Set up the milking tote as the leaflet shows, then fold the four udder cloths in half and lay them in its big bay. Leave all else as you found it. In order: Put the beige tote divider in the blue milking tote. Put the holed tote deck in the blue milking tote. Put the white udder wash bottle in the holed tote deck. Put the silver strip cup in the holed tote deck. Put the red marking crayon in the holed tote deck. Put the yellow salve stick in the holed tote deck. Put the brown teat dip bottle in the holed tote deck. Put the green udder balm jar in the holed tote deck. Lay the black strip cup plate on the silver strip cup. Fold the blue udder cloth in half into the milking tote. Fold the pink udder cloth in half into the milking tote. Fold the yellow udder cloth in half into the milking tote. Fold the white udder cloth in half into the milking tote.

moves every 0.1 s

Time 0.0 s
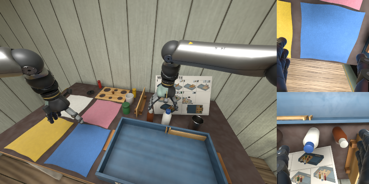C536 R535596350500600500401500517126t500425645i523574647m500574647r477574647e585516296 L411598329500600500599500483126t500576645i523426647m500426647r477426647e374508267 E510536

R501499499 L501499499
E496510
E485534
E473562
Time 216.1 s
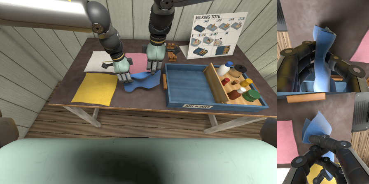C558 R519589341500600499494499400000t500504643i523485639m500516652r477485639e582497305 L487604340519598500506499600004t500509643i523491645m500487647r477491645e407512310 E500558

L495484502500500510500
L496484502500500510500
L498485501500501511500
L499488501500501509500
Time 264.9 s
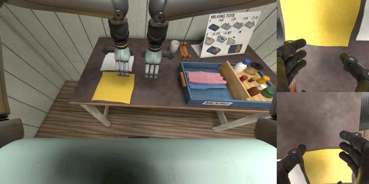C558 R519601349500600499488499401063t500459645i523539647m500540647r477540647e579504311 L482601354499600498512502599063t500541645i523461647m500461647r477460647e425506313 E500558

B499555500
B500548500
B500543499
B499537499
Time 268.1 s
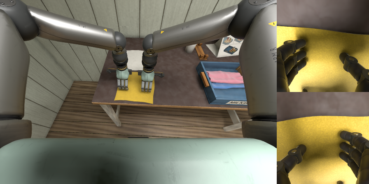C558 R515634349500600499489499401063t500459645i523540647m500540647r477540647e572524320 L478634353500600499511501599063t500541645i523461647m500461647r477460647e423524320 E500558

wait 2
R500500499
L500500499
R500500499 L500501498
R501501499t500502500i500498500m500498500r500498500 L500502498t500498500i500502500m500502500r500502500
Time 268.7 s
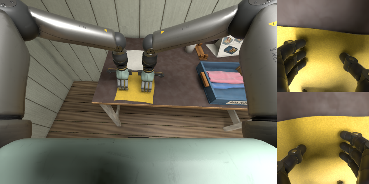C558 R515635349500600499489499401063t500459645i523539647m500540647r477540647e572524320 L478634353500600499511501599063t500542645i523461647m500461647r477460647e423524320 E500558

Rt500503500 Lt500497500r500501500
Rt500508500i500496500m500496500r500496500 Lt500492499i500503500m500503500r500503500
Rt500512498i500494499m500494499r500494499 Lt500488498i500506499m500506499r500506499
Rt500512498i500493499m500494499r500493499 Lt500488498i500506499m500506499r500506499
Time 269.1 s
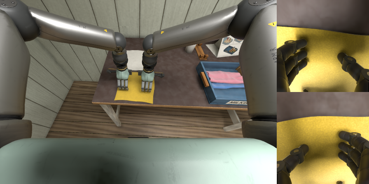C558 R515635349500600499489499401053t500466644i523536646m500536646r477536646e572524321 L478635353500600499511501599054t500536644i523463646m500463646r477463646e423525320 E500558

Rt500511498i500493499m500493499r500493499 Lt500489498i500507499m500507499r500507499
Rt500508499i500493500m500493500r500493500 Lt500491499i500507500m500507500r500507500
Rt500505500 L500500500t500493499i500507500m500507500r500507500
Rt500504500i500495500m500494500r500494500 Lt500494500i500507500m500507500r500507500
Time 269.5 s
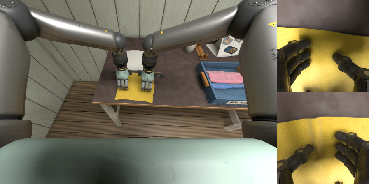C558 R515635349500600498489498401039t500474643i523530646m500531646r477531646e572524321 L478635353500600498511502599039t500526643i523469646m500470646r477468646e423525320 E500558

Ri500495500r500495500 Lt500495500i500506500m500506500r500507500
R500500500t500503500m500495500r500495500 Lt500495500i500506500m500506500
Ri500496500 Lt500497500r500505500
Rt500503500i500496500m500496500r500496500 Lt500497500i500505500m500505500r500506500
Rt500505499i500495499m500495499r500494499 Lt500497500i500505500r500506499
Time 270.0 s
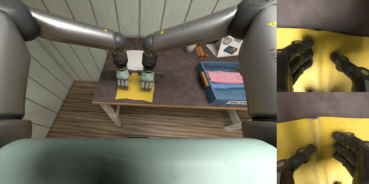C558 R515635349500600498489498401033t500476643i523526646m500527646r477527646e572524321 L478635353500600498511502599030t500522643i523474646m500475646r477473647e423525320 E500558

Rt500506499i500495499m500494499r500494499 Lt500497500m500504500
Rt500506499i500494499m500494499r500494499 Lt500494499i500506499m500505499r500506499
Rt500506499m500495500r500495500 Lt500494499i500506499m500505499r500506499
Rt500505499i500495500m500495500r500495500 Lt500494499i500507499m500506499r500506499
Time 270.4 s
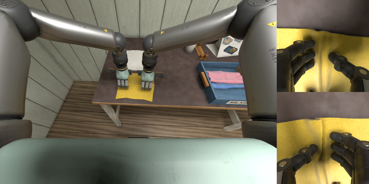C558 R515635349500600498489498401022t500482642i523521645m500522646r477522646e572524321 L478635353500600498511502599022t500518643i523478646m500478646r477478646e423525320 E500558

Rt500505499i500496500m500495499r500495499 Lt500495499i500506499r500505499
Rt500504499i500496500m500495499r500495499 Lt500495498i500506499m500505499r500505499
Rt500504499i500496499m500495499r500495499 Lt500495499
Li500504500m500503500r500504500
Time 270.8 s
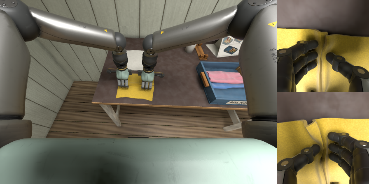C558 R515635349500600499489499401014t500486642i523517645m500518645r477517645e572524320 L478635353500600499511501599013t500514642i523483645m500483645r477482645e423525320 E500558

Rt500503500i500496500m500496500r500497500 Lm500503500
Rt500503500i500497500r500497500 Lt500497500i500503500m500503500r500503500
Ri500497500r500497500 Lt500497499i500504499r500504499
Rt500503499i500497499m500496499r500496499 Lt500496499m500503499
Rt500503499 Li500504499
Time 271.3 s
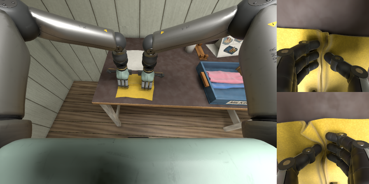C558 R515635349500600499489499401008t500489642i523514645m500515645r477514645e572524320 L478635353500600499511501599007t500511642i523486645m500486645r477486645e423525320 E500558

Rt500503499i500497499m500496499 Lm500503500r500502500
Ri500498500r500498500 Lm500503500r500502500
Ri500498500
Lt500497500i500503500r500502500
Rt500503499i500498500 Lm500504500
Rm500496499r500498500 Lt500496499m500504499
Li500503499m500505499r500503499
Lt500495498i500504499
Rt500504499
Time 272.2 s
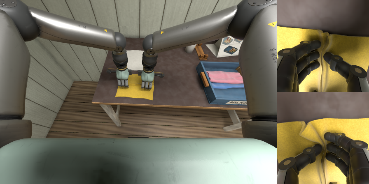C558 R515635349500600499489499401007t500490642i523511645m500514645r477511645e572524320 L478635353500600499511501599006t500510642i523488646m500487646r477488645e423525320 E500558

hold
Rm500496499
Rt500504499i500498500m500495499r500498499
hold
R500499499 L500499499
R500498499t500505499i500497500r500498500 L500498499
R500497499i500497499 L501497499r500502500
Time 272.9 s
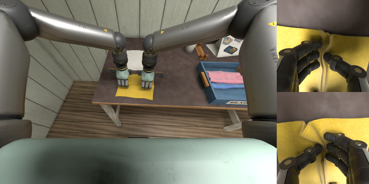C558 R515635349500600499489499401006t500490643i523511646m500514646r477510645e572524320 L478634353500600499511501599005t500510642i523490645m500487646r477488645e423524320 E500558

R500496499t500505498m500495499r500498500 L501496499
R499495499t500506498i500497499m500494499r500497500 L502495498r500502500
R499494499m500493498r500497499 L502494498m500505498
R499493499 L501494499r500502499
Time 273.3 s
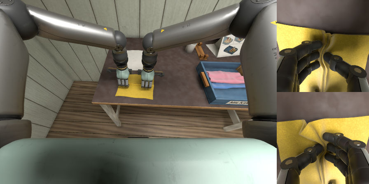C558 R514633349500600499489499401005t500491643i523508645m500514647r477509645e572523320 L479633352500600499511501599005t500510642i523490645m500487646r477489645e423523319 E500558

R499493499m500493498 L501494500
R499493499 L501494500
R499493499i500498500 L501493499
R500492499 L501492498
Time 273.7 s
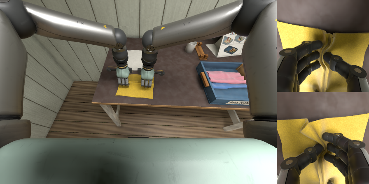C558 R514630349500600499489499401005t500491643i523508645m500514647r477508645e572521319 L479630353500600499511501599005t500510642i523490645m500487646r477490645e423522319 E500558

R500492499t500506497r500498500 L501491499t500495499
R500491499 L500491499
R500491499t500507497m500492498 L500491499
R500494499 L500494499t500495498i500502500m500506499r500502500
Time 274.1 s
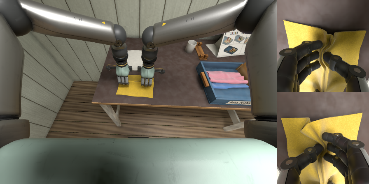C558 R514627349500600499489499401005t500491643i523507645m500514647r477507645e573519319 L479627353500600499511501599005t500509643i523490645m500487646r477490645e423520318 E500558

hold
Ri500498499 Lt500495498
Lt500494498i500502499m500507498r500503499
R500499499 L500498499i500502499
R500496499 L500495499
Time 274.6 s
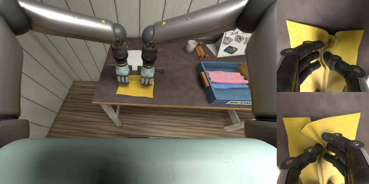C558 R514626349500600499489499401005t500491643i523507645m500513647r477507645e573519319 L479626353500600499511501599004t500509643i523492645m500487647r477491645e423520318 E500558

R500492499 L500491499
R501487498 L500487498i500502499
R501484498501499500500 L500483498
R500481499 L500480498
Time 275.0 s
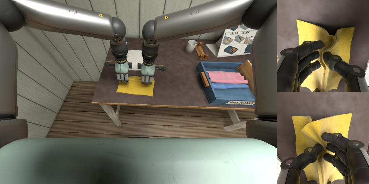C558 R514620349500600499490499401005t500491643i523507645m500513647r477507645e574516317 L479620353500600499511501599004t500509643i523492645m500487647r477491645e422517317 E500558

R500480499 L500479499
R500481499 L500480499i500502500
R500481500e499488495 L500480500
R500481500 L501480499501500500500
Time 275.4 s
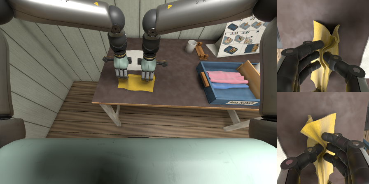C558 R514612349500600500490500401005t500491643i523507645m500513647r477506645e574511315 L479611353500600499511501599004t500509643i523493645m500487647r477491645e421512315 E500558

R500480500501500500500 L501480499t500493497e503487495
R500481500 L500480500m500508497r500503499
R501481501 L500480501
R502481503501500500500 L501481503502500500500
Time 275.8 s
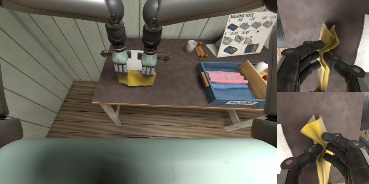C558 R514604350500600500490500401005t500491643i523507645m500513647r477506645e575507313 L479603353500600500511500599004t500509643i523493645m500487647r477491645e421507313 E500558

R501481506503499500500 L502481506503499500500
R501481509506499499500 L503481508505498500500
R502482512507499499500 L503482510507498500500
R503482514507498500500 L503483511507499500500
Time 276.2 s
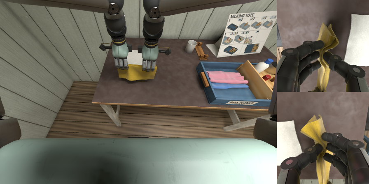C558 R515596355500600509492509401005t500491643i523507645m500513647r477506645e575502311 L480595358500600508509492599004t500509643i523493645m500487647r477491645e422503311 E500558

R503483514507498500500 L502484512507499499500
R504483514507499499500 L502484513508499499500
R504483515508499499500 L502484512508498499500
R503483515508498499500 L503483512507498500500
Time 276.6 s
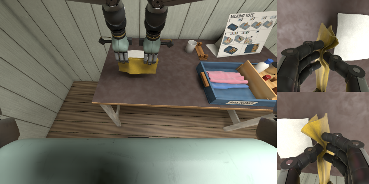C558 R517589362501598520494520402005t500491643i523507645m500513647r477506645e576499308 L481589364501598519506481598004t500509643i523493645m500487647r477491645e421501309 E500558

R503485514507498500500 L503483512507498500500
R502488510505499500500e498494496 L502487509506499500500
R502492507504500500500 L501491506m500507498
R500496503 L500495503502500499500
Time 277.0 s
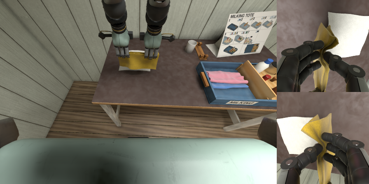C558 R517585367501597526495526404005t500491643i523507645m500513647r477506645e576496306 L482584368501597525505475597004t500509643i523493645m500487647r477491645e422498308 E500558

hold
hold
hold
hold
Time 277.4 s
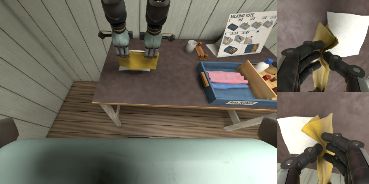C558 R517585367501596526495526404005t500491643i523507645m500513647r477506645e576496306 L482584368502596526505474596004t500509643i523493645m500487647r477491645e422498307 E500558

hold
hold
hold
hold
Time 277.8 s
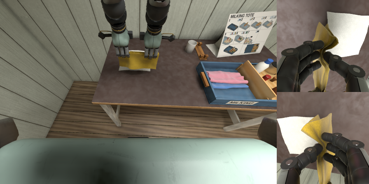C558 R517585367501596526495526404005t500491643i523507645m500513647r477506645e576496306 L482584368502596526505474596004t500509643i523493645m500487647r477491645e422498307 E500558

hold
hold
hold
hold
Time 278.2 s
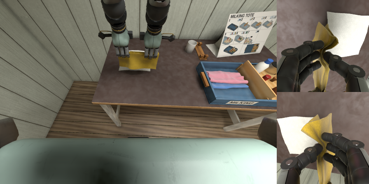C558 R517585367501596526495526404005t500491643i523507645m500513647r477506645e576496306 L482584368502596526505474596004t500509643i523493645m500487647r477491645e422498307 E500558

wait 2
B500497500
B500491500
B500483500
B500475500
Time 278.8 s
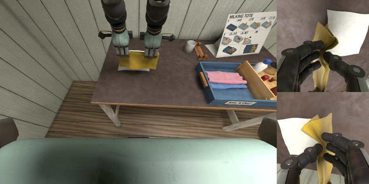C558 R517585367501596526495526404005t500491643i523507645m500513647r477506645e577496306 L483584368502596526505474596004t500509643i523493645m500487647r477491645e423498307 E500558

R504499499 L504499499500500501500 B500468500
B500462500
B500456501
B501451501
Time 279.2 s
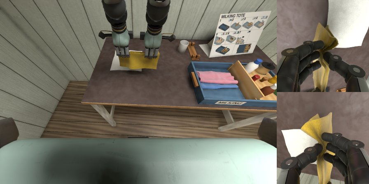C558 R517585367501596526495526404005t500491643i523507645m500513647r477506645e576496306 L482584368501597526505474596004t500509643i523493645m500487647r477491645e422498307 E500558

B501446500
B500442500
B500437500
B500433501
